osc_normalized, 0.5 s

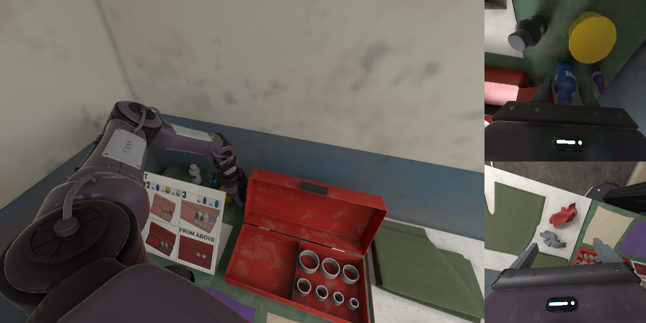R 320 -352 412, 0 0 -100, -71 71 0, 110. L 505 421 65, 15 -27 -95, 87 50 0, 54. Base. Head 43 43. Camera 116 57 767, 53 50 -68, 68 -73 0

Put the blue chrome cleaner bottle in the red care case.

[0.000, 0.000, 0.000, 0.000, 0.000, 0.000, -1.00, 0.007, -0.012, -0.046, 0.000, 0.000, 0.000, 0.49, 0.000, 0.000, 0.000, 0.000, 0.000]
